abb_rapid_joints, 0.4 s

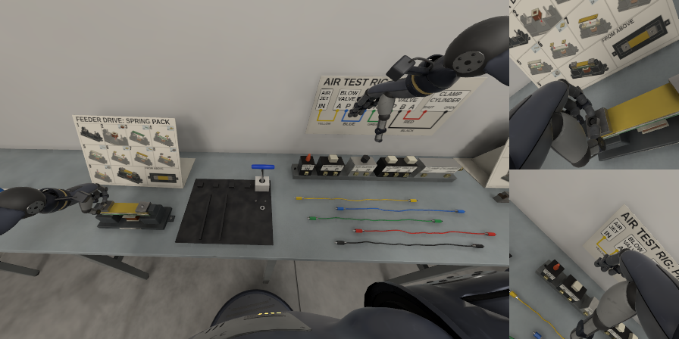R joints 2 111 11 117 95 -60 34, 468 -380 357, 0 0 -100, 100 0 0, 96, tips 15 -12 123, 21 106 124, 4 106 125, -13 107 122, -28 104 102. L joints 44 81 -60 100 65 -41 25, 519 454 89, 0 1 -100, -100 3 0, 5, tips 18 -33 106, 18 -60 108, 6 -44 67, -10 -40 60, -21 -40 54. Torso joints 768. Base. Camera 127 -14 621, 65 -12 -75, -18 -98 0
T_ROB_R: MoveAbsJ [2.5,111.2,10.8,117.4,95.0,-59.8,34.4], vmax, fine, tool0;
T_ROB_R: g_MoveTo 96.0;
T_ROB_R: Set_thumb [15.0,-12.1,123.1];
T_ROB_R: Set_index [21.1,105.6,124.2];
T_ROB_R: Set_middle [4.0,106.3,125.3];
T_ROB_R: Set_ring [-12.5,106.7,121.6];
T_ROB_R: Set_little [-28.1,104.4,102.2];
T_ROB_L: MoveAbsJ [43.6,80.6,-60.4,99.7,64.5,-40.7,25.5], vmax, fine, tool0;
T_ROB_L: g_MoveTo 4.6;
T_ROB_L: Set_thumb [17.6,-32.5,106.1];
T_ROB_L: Set_index [18.0,-60.5,107.9];
T_ROB_L: Set_middle [6.5,-43.7,66.6];
T_ROB_L: Set_ring [-9.7,-39.9,59.8];
T_ROB_L: Set_little [-21.2,-39.7,53.9];
Set_torso [768.2];
Set_base [0.0,0.0,0.0];

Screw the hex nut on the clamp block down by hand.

T_ROB_R: MoveAbsJ [2.1,111.4,11.0,117.4,95.1,-59.6,34.5], vmax, fine, tool0;
T_ROB_R: Set_thumb [14.9,-12.0,123.1];
T_ROB_L: MoveAbsJ [44.3,77.4,-57.9,86.5,103.0,-44.4,-36.4], vmax, fine, tool0;
T_ROB_L: g_MoveTo 0.0;
T_ROB_L: Set_thumb [17.7,-37.7,103.7];
T_ROB_L: Set_index [19.1,-54.2,104.5];
T_ROB_L: Set_middle [6.5,-44.7,62.7];
T_ROB_L: Set_ring [-9.8,-40.9,57.5];
T_ROB_L: Set_little [-21.3,-41.0,51.2];
